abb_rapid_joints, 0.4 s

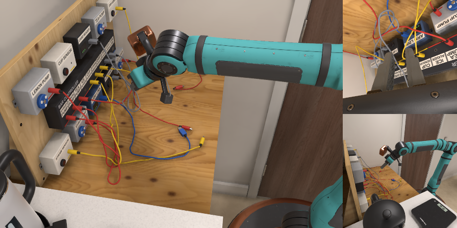R joints 30 -16 111 -24 49 39, 518 -340 204, 36 -56 -74, 85 53 1, 18. Camera 555 428 738, -13 -75 -65, -98 18 -1
MoveAbsJ [29.6,-15.7,110.8,-24.4,49.2,38.5], vmax, fine, tool0;
g_MoveTo 17.7;

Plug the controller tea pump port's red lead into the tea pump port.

MoveAbsJ [26.9,-14.2,109.5,-33.1,63.0,61.1], vmax, fine, tool0;
g_MoveTo 27.8;
